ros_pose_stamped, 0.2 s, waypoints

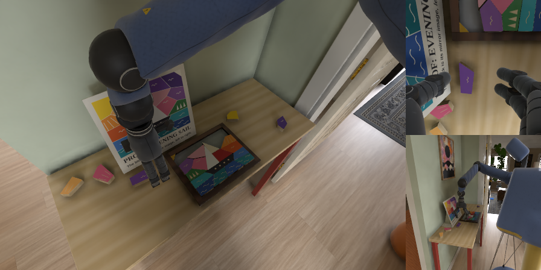R 559 125 91, 2 1 -100, -95 -31 -3, 77, tips 0 -50 177, 15 49 178, -15 49 178. Base. Camera 249 84 629, 57 -21 -80, -26 -96 7
pose: {position: {x: 0.5588, y: 0.1251, z: 0.0908}, orientation: {x: -0.810, y: 0.587, z: -0.008, w: 0.010}}
gripper: {position: 0.0769}
thumb: {thumb_x: 0.0000, thumb_y: -0.0502, thumb_z: 0.1771}
index: {index_x: 0.0152, index_y: 0.0491, index_z: 0.1783}
middle: {middle_x: -0.0152, middle_y: 0.0492, middle_z: 0.1780}
base: {forward: 0.0000, left: 0.0000, turn_left: 0.000}

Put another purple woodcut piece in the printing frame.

pose: {position: {x: 0.5498, y: 0.1505, z: 0.0731}, orientation: {x: -0.798, y: 0.602, z: -0.011, w: 0.014}}
gripper: {position: 0.0772}
thumb: {thumb_x: 0.0000, thumb_y: -0.0505, thumb_z: 0.1771}
index: {index_x: 0.0152, index_y: 0.0490, index_z: 0.1783}
middle: {middle_x: -0.0152, middle_y: 0.0491, middle_z: 0.1782}
